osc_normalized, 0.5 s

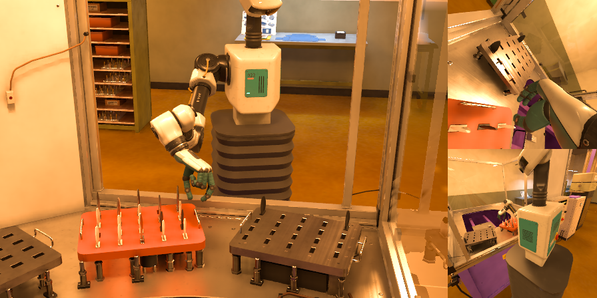R 629 -268 206, 29 -9 -95, 34 94 1, 26, tips 15 26 124, 24 68 126, 6 67 125, -10 40 66, -21 39 60. Base. Camera 2047 -349 879, -93 10 -35, 11 99 0

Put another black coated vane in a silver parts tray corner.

[-0.081, -0.198, 0.001, -0.009, 0.006, 0.141, 0.45, 0.000, 0.000, 0.000, 0.000, 0.000, 0.000, 0.000, 0.000, 0.000, 0.000, 0.000, 0.000, 0.000, 0.000, 0.000, 0.000, 0.000, 0.000]
